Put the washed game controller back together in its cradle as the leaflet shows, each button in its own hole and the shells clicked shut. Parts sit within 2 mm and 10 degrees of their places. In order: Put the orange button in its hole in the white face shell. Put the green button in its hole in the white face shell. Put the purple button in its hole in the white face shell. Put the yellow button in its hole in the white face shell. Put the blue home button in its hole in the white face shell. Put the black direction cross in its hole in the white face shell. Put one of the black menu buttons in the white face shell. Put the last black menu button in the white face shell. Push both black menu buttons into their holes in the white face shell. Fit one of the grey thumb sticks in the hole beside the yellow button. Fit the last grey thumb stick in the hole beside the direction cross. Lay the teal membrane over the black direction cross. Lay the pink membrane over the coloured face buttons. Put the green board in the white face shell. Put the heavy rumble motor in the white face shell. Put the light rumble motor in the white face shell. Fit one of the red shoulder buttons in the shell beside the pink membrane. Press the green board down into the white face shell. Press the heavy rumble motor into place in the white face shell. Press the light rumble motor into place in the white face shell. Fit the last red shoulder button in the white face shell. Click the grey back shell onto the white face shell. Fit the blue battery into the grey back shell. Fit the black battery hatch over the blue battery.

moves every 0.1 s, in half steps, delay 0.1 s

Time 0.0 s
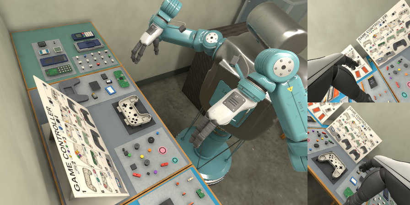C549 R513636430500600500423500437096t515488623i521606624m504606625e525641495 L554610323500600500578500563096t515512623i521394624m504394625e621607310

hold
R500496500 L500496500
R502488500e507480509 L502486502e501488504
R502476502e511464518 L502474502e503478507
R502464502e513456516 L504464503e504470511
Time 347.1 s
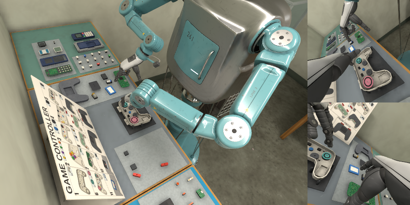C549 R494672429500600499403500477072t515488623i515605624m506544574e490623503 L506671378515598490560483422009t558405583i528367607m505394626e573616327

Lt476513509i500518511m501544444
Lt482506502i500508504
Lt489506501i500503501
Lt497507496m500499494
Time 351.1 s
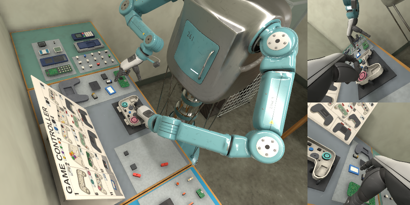C549 R494672429500600499403500477072t515488623i515605624m506544574e490623503 L513675371485597519559524423000t533422595i529391621m505460564e599621321

L500488500
L500496500
hold
hold
hold
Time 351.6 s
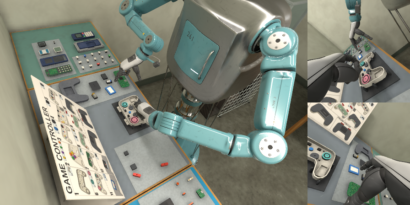C549 R494672429500600499403500477072t515488623i515605624m506544574e490623503 L513672371485597519559524423000t533422595i529391621m505460564e599619320

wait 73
R493506512500496500500t500504501i500491502 L506494487499494497500
R484512526500490500500t500509502i500485502 L510490476499484495500
R478520540500480500500t500511501i500484497 L512490472500474493500
R471526548500472500500t500512499i500488492 L513492475499470490500
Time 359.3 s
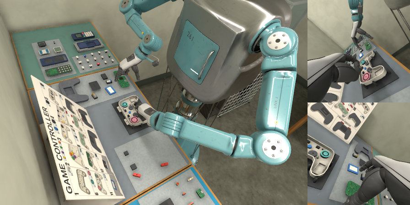C549 R493674432500600499403500474063t515492624i515597626m506544574e490621507 L514671369486597518564523426000t533422595i529391621m505460564e601618319

R470528545500472500500t500510496i500490485 L513492475497466489500
R477526538500476500500t500510490i500497492 L512492472497466489500
R488522523500486500500t500510486i500497493 L512492472497466489500
R495516511500494500500t500511496i500495499m500500499 L512490472496466491500
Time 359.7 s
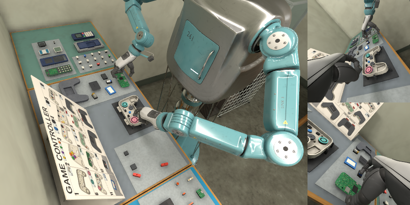C549 R487679441500600500410500456041t516507620i515581613m506544574e490612521 L517669363490599514581516444000t533422595i529391621m505460564e607615317

R498510503t499499500i500498497m500499500 L512490472495464492500
Rt500500497i500501500 L511492474496464491500
Rt500507495i501495498m500500498 L511490474496466491500
Rt500500496i500501499m500501500 L511488474495466492500
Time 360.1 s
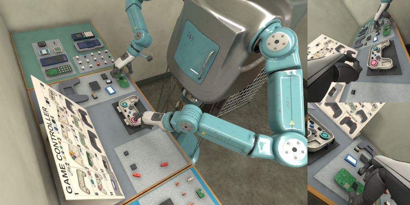C549 R486682443500600500412500453033t515513614i515579610m506543574e491611523 L520667357494599509594509467000t533422595i529391621m505460564e611614316

Rt500501500i501497499 L511488474494464494500e510496499
Rt500497498i500504500m500500501 L511490474494464494500
L512488472494466494500
L512490472494468494500
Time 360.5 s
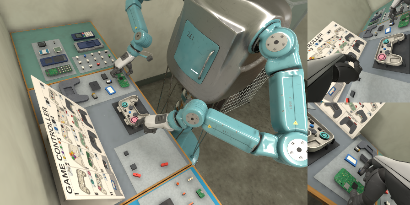C549 R486682443500600500412500453030t515515610i516577609m506544574e491611523 L522664351497600504600503492000t533422595i529391621m505460564e614614316

L510492476496476495500
L509494482498488496500
L503496490498496499500
hold
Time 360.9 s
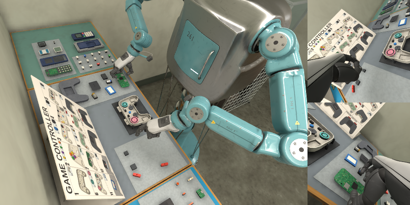C549 R486682443500600500412500453033t516514609i516580609m506544574e491611523 L525663345500600500600500510000t533422595i529391621m505460564e615614316

L500500500
hold
R500502500
R501514498
R503528499
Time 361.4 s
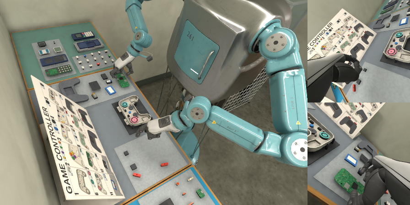C549 R486682443500600500412500453033t516514609i516580609m506544574e491611523 L525662345500600500599500510000t533422595i529391621m505460564e615613316

R503530499
R502524501e499506495
R502516501
R500510500
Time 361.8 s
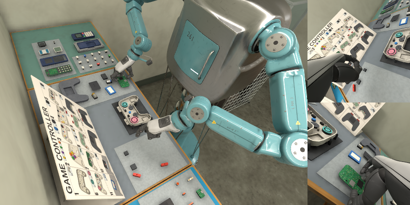C549 R487688443500600500412500453033t516514609i516580609m506544574e492614522 L525662345500600500599500510000t533422595i529391621m505460564e615614316

hold
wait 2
Rt501505498i501495498
hold
Ri500495499
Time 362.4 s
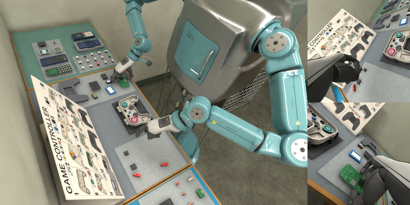C549 R487689443500600500412500453031t516515608i516579609m506544574e492614521 L525662345500600500599500510000t533422595i529391621m505460564e615614316

Rt500504499i500495500
Rt500504500i499500500
Rt500500499i500499499
Rt500502499i501496499m500500497
hold
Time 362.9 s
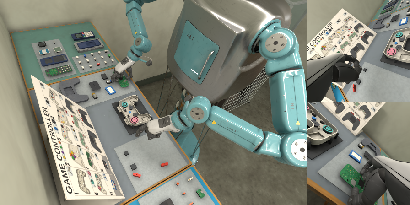C549 R487689443500600500412500453025t516520607i516575608m506544574e492614521 L525662345500600500599500510000t533422595i529391621m505460564e615614316

Rt500503499m500500497
Rm500500497
R500498500i500496499m500500497
R500494500m500500497
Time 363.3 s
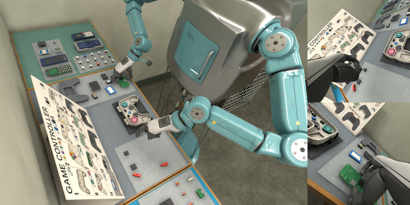C549 R487689443500600500412500453025t517519606i517575608m506544570e492614521 L525662345500600500599500510000t533422595i529391621m505460564e615614316

R500484500
R500476500m500500497
R500476500
R500480500
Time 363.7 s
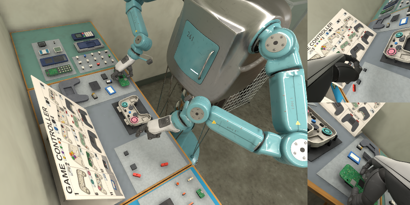C549 R487685443500600500412500453025t517519606i516575608m506544567e491613522 L525662345500600500599500510000t533422595i529391621m505460564e615614316

R498486499
hold
hold
hold
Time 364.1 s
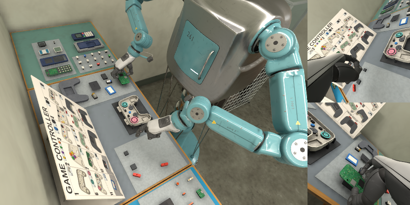C549 R487682443500600500412500453025t517519606i516575608m506544565e491612522 L525662345500600500599500510000t533422595i529391621m505460564e615614316

R502488489
R508478472
R516480439500498500500
R524486411e482542414
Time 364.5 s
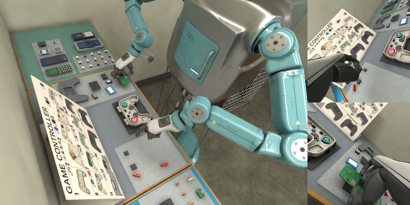C549 R488680438500600500412500453025t517519606i516575608m506544565e490613520 L525662345500600500599500510000t533422595i529391621m505460564e615614316

R527492397500496500500
R527496395
R530498397500496500500
R530498397500496500500e507530392
